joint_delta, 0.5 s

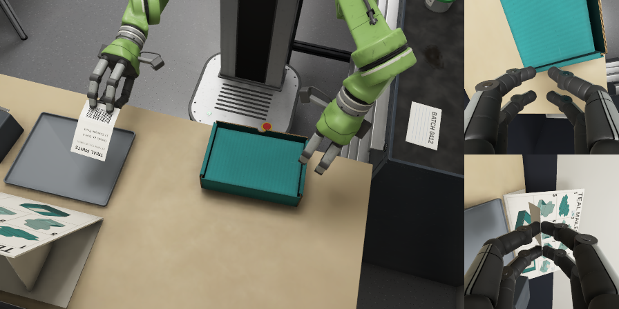R joints -4 -28 49 81 -4 -29 19, 650 -179 163, 98 -1 -20, 20 -1 98, 0, tips 18 -6 146, 18 5 146, -18 6 146, -18 -5 146. L joints 13 11 71 27 53 -117 12, 641 269 144, 27 -18 -95, -91 26 -31, 14, tips 19 15 147, 18 -15 146, -18 -14 146, -18 15 147. Torso joints 710. Base. Camera 1036 190 841, -45 -11 -88, -26 96 2

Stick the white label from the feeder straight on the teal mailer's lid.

R320541480491271391788500t500510495i500486493m500487493r500516492 L428600449439389476746501t500500500i500500500m500499500r500500500 T502 B500500500
